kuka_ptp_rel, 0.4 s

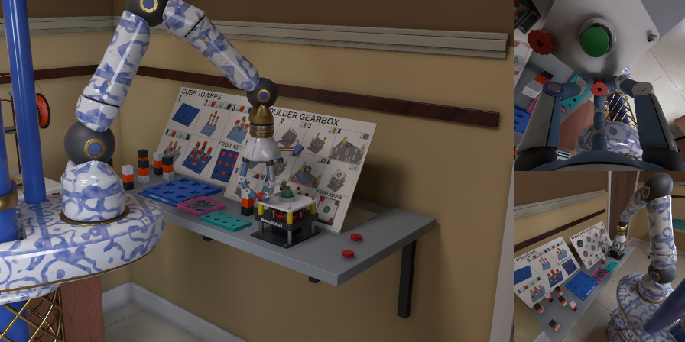R joints -2 20 -16 116 8 45 125, 453 -81 110, 0 0 -100, -81 -59 0, 21, tips 0 -18 146, 16 9 146, -16 9 145. Torso joints 498. Base. Camera -137 -1352 583, 40 87 -28, 91 -41 0

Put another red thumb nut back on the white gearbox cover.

PTP_REL {A1 -8.20, A2 1.23, A3 -9.92, A4 -0.02, A5 5.25, A6 0.49, A7 40.80}
GRIP(5.6)
SET_thumb({thumb_x 0.0, thumb_y -2.5, thumb_z 1.4})
SET_index({index_x 3.9, index_y 2.2, index_z 3.1})
SET_middle({middle_x -3.3, middle_y 2.3, middle_z 2.9})
